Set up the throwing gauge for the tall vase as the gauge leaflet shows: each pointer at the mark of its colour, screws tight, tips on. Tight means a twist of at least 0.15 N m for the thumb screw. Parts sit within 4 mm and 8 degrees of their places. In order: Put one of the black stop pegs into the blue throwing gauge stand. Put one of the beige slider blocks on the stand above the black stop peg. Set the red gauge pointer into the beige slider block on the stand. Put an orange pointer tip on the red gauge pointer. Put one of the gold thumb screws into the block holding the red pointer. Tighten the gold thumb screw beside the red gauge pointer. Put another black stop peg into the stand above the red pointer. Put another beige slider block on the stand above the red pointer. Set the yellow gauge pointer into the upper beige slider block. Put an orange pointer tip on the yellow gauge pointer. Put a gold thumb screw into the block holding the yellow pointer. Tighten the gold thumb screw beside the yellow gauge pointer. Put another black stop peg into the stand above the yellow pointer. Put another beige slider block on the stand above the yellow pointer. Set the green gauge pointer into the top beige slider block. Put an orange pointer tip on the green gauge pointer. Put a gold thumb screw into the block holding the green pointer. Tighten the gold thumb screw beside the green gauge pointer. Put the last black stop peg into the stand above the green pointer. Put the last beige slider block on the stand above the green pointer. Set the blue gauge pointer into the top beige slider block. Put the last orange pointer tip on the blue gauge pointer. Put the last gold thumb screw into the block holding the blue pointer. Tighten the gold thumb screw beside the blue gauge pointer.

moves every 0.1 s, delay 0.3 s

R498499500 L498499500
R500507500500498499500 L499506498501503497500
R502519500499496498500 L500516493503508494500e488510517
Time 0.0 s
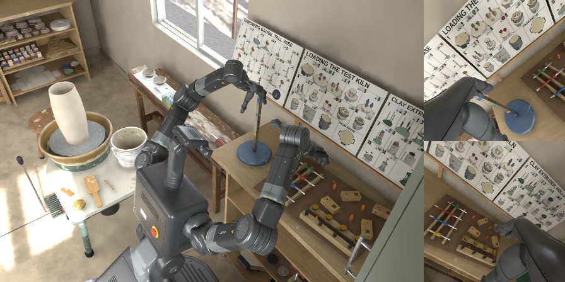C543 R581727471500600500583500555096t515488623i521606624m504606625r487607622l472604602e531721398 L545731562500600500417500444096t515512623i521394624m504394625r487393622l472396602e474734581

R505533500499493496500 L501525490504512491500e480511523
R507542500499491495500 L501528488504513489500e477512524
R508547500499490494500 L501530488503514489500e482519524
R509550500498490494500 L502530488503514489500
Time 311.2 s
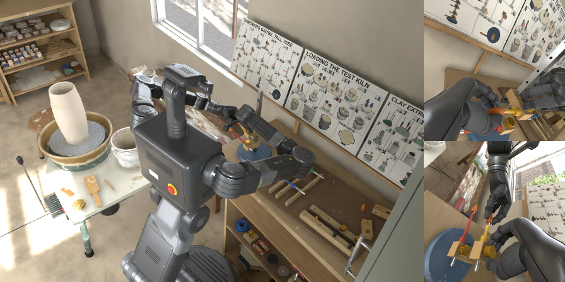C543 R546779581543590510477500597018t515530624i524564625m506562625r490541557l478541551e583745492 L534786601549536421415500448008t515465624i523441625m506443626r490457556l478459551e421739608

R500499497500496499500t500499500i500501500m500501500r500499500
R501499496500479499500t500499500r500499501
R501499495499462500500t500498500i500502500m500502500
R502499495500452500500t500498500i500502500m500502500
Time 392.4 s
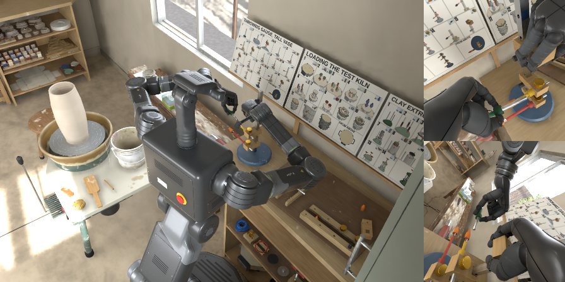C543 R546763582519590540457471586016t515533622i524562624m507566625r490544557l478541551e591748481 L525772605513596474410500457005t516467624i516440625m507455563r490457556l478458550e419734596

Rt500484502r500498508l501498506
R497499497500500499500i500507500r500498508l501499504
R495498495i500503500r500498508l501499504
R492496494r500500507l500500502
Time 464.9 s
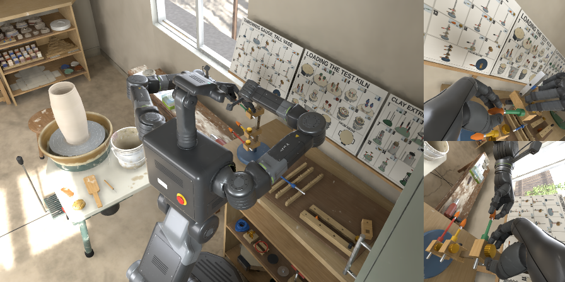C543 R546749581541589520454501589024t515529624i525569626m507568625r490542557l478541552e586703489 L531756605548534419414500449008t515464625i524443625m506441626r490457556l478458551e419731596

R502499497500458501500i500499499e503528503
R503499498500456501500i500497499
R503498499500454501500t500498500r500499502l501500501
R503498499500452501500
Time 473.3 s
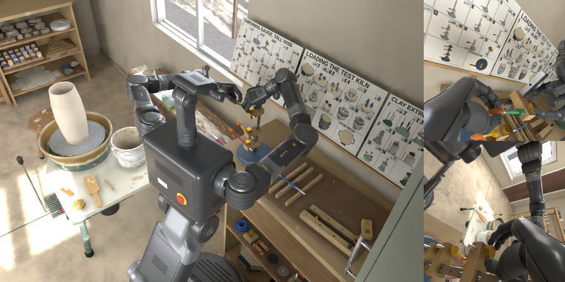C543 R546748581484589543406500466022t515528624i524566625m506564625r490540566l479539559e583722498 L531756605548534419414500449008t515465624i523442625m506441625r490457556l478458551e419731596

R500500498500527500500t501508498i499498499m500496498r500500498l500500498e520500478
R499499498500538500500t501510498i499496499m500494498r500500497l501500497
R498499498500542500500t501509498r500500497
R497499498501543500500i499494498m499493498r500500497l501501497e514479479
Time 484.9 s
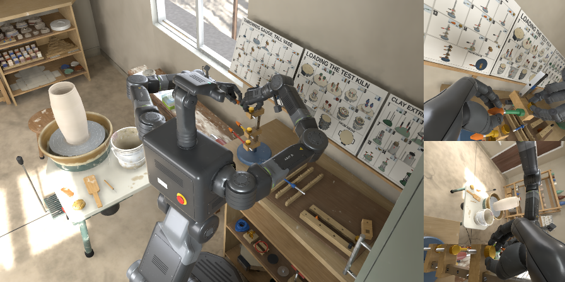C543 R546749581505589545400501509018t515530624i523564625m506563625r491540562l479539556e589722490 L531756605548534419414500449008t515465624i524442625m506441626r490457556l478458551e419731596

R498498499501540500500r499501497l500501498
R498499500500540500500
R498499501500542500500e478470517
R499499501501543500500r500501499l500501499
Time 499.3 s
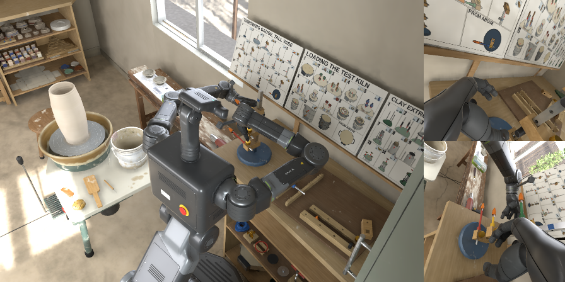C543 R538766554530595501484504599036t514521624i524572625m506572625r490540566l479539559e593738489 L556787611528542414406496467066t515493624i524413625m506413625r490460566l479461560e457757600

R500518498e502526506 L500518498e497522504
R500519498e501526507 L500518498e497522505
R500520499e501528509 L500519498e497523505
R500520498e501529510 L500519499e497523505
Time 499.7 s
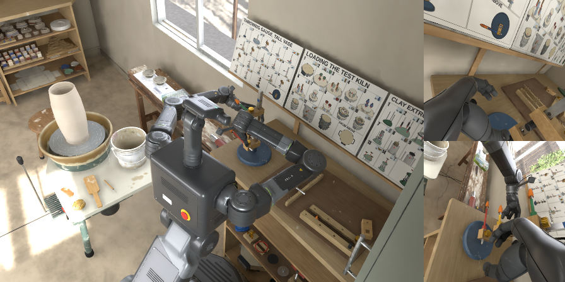C543 R538774554530596501484504599036t514521624i524572625m506572625r490540566l479539559e593749491 L556796612528542414406496467066t515493624i524413625m506413625r490460566l479461560e456766601

R500516498e500526511 L500514499e496521506
R500509498500500499500e500520511 L499508498500500499500e495517505
R499502498e498512507 Le497509503
hold
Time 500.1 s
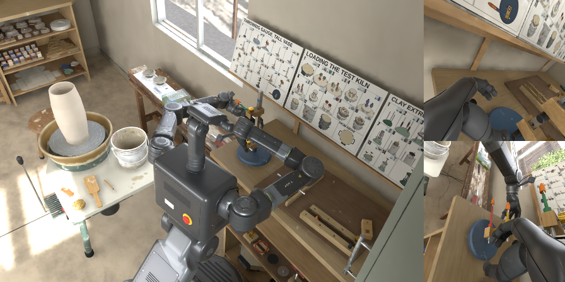C543 R538783554529596501484504599036t514521624i524572625m506572625r490540566l479539559e594760494 L556804612528542414406496467066t515493624i524413625m506413625r490460566l479461560e455775603

L500498497
hold
hold
hold
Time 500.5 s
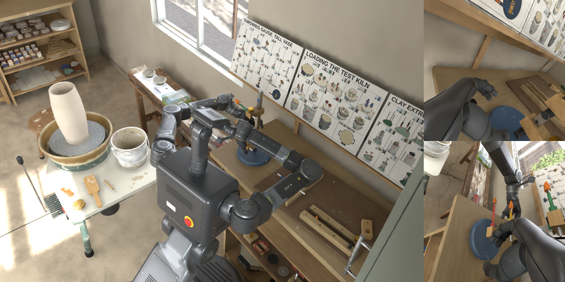C543 R538785554530595501484504599036t514521624i524572625m506572625r490540566l479539559e594766497 L555806612529542414406497467066t515493624i524413625m506413625r490460566l479461560e453779605

L503508492499503499500
L505516484498505497500
L505516480498505497500
L504509482498503497500
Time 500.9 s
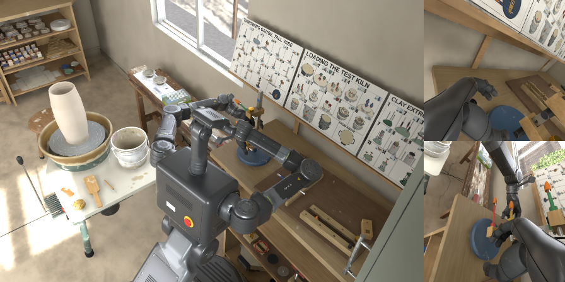C543 R538785554530595501484504599036t514521624i524572625m506572625r490540566l479539559e594766497 L556806611529542414406497467066t515493624i524413625m506413625r490460566l479461560e453779605

L505504483
L506501485
L505499490
L504499493
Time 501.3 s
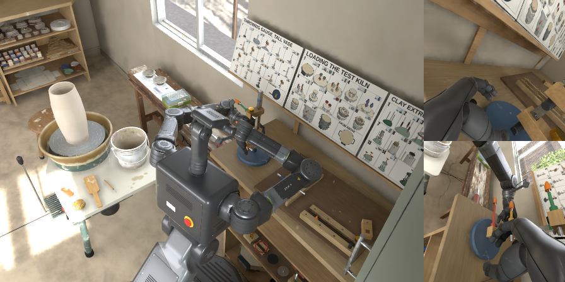C543 R538785554530595501484504599036t514521624i524572625m506572625r490540566l479539559e594766497 L557811606525539411404499472066t515493624i524413625m506413625r490460566l479461560e455783604

L503499495
L502499495
L502499494
L502499494
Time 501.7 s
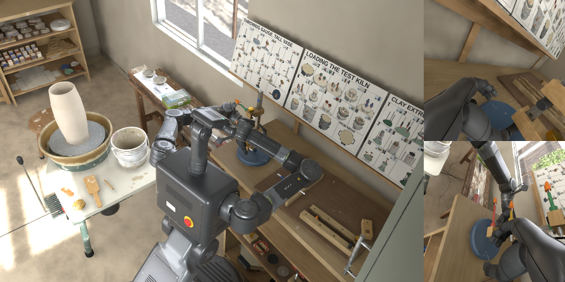C543 R538785554530595501484504599036t514521624i524572625m506572625r490540566l479539559e594766497 L559812601525538411404500473066t515493624i524413625m506413625r490460566l479461560e455784604

L502499494t502499500
hold
hold
hold
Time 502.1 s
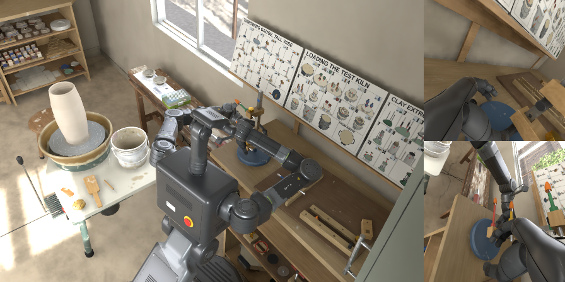C543 R538785554530595501484504599036t514521624i524572625m506572625r490540566l479539559e594766497 L560812600525538411404500473067t514495624i524413625m506413625r490460566l479461560e455784604

Lt503497501
hold
Lt504496501
hold
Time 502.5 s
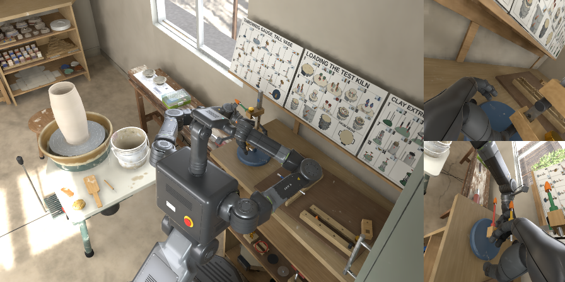C543 R538785554530595501484504599036t514521624i524572625m506572625r490540566l479539559e594766497 L560812600524538411404500474068t514495624i524413625m506413625r490460566l479461560e455784604

hold
L501499497
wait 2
Lt504496500
hold
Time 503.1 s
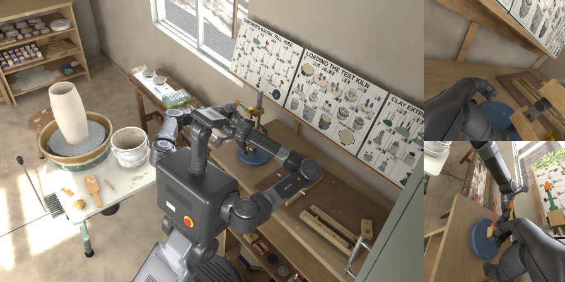C543 R538785554530595501484504599036t514521624i524572625m506572625r490540566l479539559e594766497 L560812599524538411404500474067t515494625i524413625m506413625r490460566l479461560e455784604

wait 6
Lt502496500
hold
hold
hold
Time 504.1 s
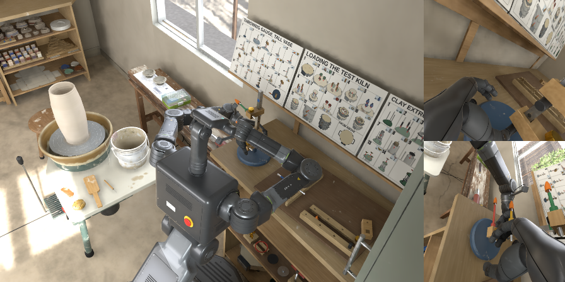C543 R538785554530595501484504599036t514521624i524572625m506572625r490540566l479539559e594766497 L560812599524538411404500474066t515494624i524413625m506413625r490460566l479461560e455784604

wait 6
Lt502496501
hold
hold
hold
hold
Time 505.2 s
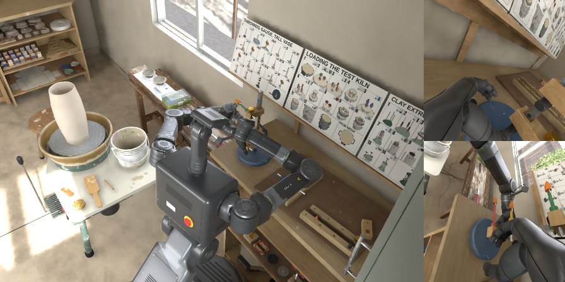C543 R538785554530595501484504599036t514521624i524572625m506572625r490540566l479539559e594766497 L560812599524538411404500474066t515494624i524413625m506413625r490460566l479461560e455784604

hold
Lt502497500
hold
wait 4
L498499502
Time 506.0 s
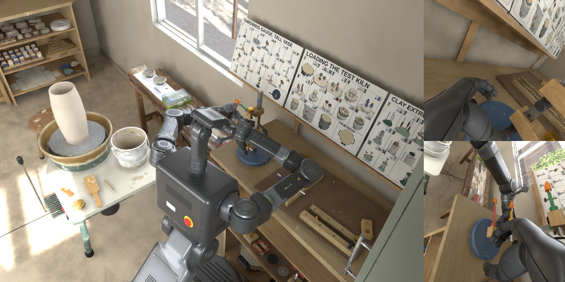C543 R538785554530595501484504599036t514521624i524572625m506572625r490540566l479539559e594766497 L560812599524538411404500474066t515494625i524413625m506413625r490460566l479461560e455784604

L495499507
L493499510
L493499511t499501500
L495499507t498502500
hold
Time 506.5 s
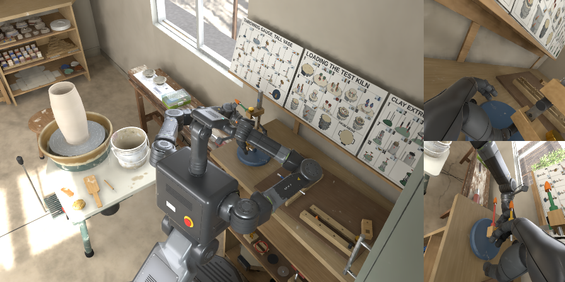C543 R538785554530595501484504599036t514521624i524572625m506572625r490540566l479539559e594766497 L559812601524538411404500474064t517492625i524413625m506413625r490460566l479461560e455784604

hold
hold
L498496510506496499500
L497494521512493498500
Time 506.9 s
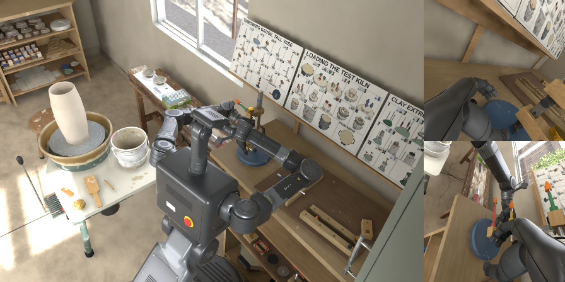C543 R538785554530595501484504599036t514521624i524572625m506572625r490540566l479539559e594766497 L557812604525538411404500473065t515493625i524413625m506413625r490460566l479461560e455784604

L497491527515491498500
L499492527515490499500
L498492527515489499500
L494493525515488499500
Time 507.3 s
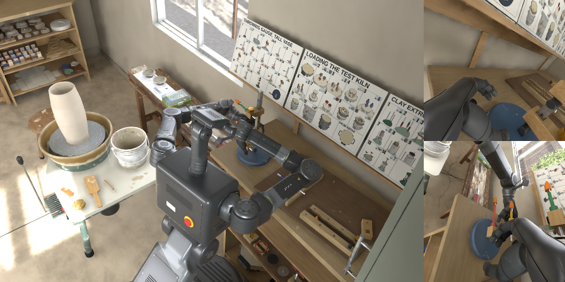C543 R538785554530595501484504599036t514521624i524572625m506572625r490540566l479539559e594766497 L557811610531546417406505467065t515493625i524413625m506413625r490460566l479461560e453783604

L490494523515488499500
L486495523515488499500
L483497521514488499500
L481497520514487500500
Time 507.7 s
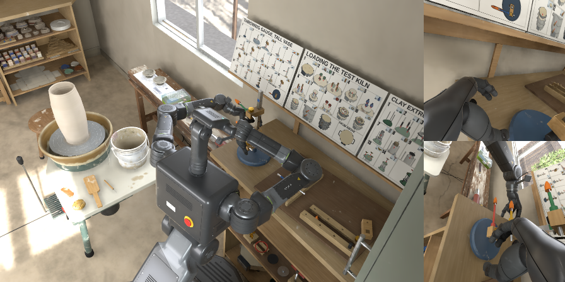C543 R538785554530595501484504599036t514521624i524572625m506572625r490540566l479539559e594766497 L556809622544562435412515455065t515493625i524413625m506413625r490460566l479461560e447778605

L479498520514487500500
L479499519513488501500e476484496
L479499518512488501500e481478497
L481499516512488502500e485472497
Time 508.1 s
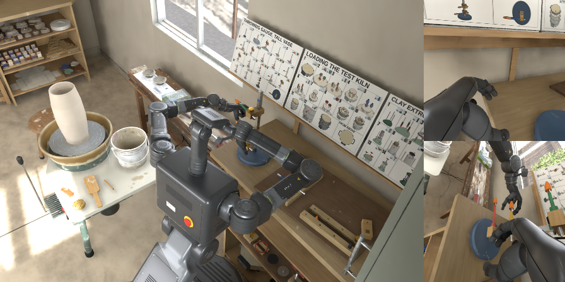C543 R538785554530595501484504599036t514521624i524572625m506572625r490540566l479539559e594766497 L549809633554572457421526444065t515493625i524413625m506413625r490460566l479461560e437774604

L483500515512488502500e491466497
L485500515511489502500
L485499516511489503500
L486500516510489503500
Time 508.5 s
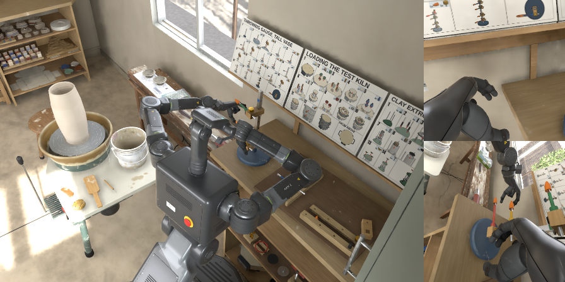C543 R538785554530595501484504599036t514521624i524572625m506572625r490540566l479539559e594766497 L542809641558578477430534437065t515493625i524413625m506413625r490460566l479461560e428766603

L487499515509489503500e507474497
L492500508e503488498
L497500502502498502500e503496500
hold
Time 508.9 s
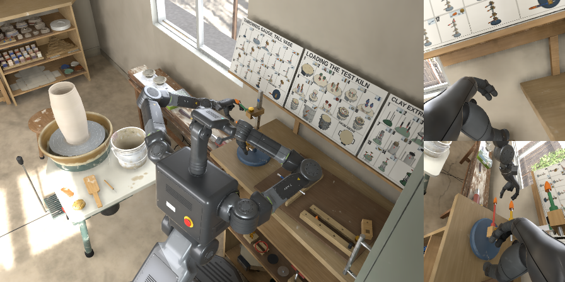C543 R538785554530595501484504599036t514521624i524572625m506572625r490540566l479539559e594766497 L536809649558581501441544432065t515493625i524413625m506413625r490460566l479461560e429750602

hold
hold
L500499499
hold
